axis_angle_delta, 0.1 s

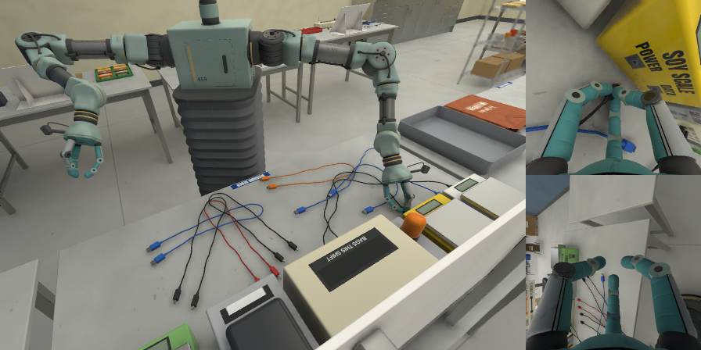R 502 -334 224, 74 0 -67, -67 0 -74, 27, tips 0 -21 146, 19 11 147, -18 11 147. L 413 672 17, 67 23 -71, 67 22 71, 5, tips 0 7 144, 11 -4 146, -12 -4 146. Base. Camera 1042 270 670, -77 -9 -63, -8 100 -4

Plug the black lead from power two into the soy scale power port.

right position: 0.0 0.0 0.0
left position: -0.4 -0.1 2.1; rotation: -0.31 0.94 0.17 0.1; gripper: 0.3; thumb: 0.0 -1.0 -0.6; index: -2.2 0.9 -1.4; middle: 2.2 0.9 -1.4
base: 0.0 0.0 0.0
